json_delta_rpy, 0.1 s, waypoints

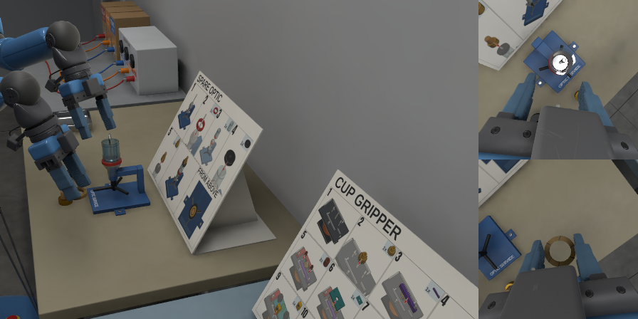R 538 -204 134, 42 2 -91, 3 -100 0, 45. L 497 11 173, 37 -18 -91, -44 -90 0, 64. Base. Camera 1040 -1197 702, -15 89 -42, 98 17 2

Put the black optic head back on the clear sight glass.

{"right": {"position": {"x": -0.5, "y": 0.8, "z": 0.7}, "rotation": {"roll": -0.3, "pitch": -0.1, "yaw": 0.2}, "grip": 0.38}, "left": {"position": {"x": -59.7, "y": 40.5, "z": -44.8}, "rotation": {"roll": 0.1, "pitch": 0.2, "yaw": 0.0}, "grip": 0.72}, "base": {"forward": -0.1, "left": 0.0, "turn_left": 0.0}}
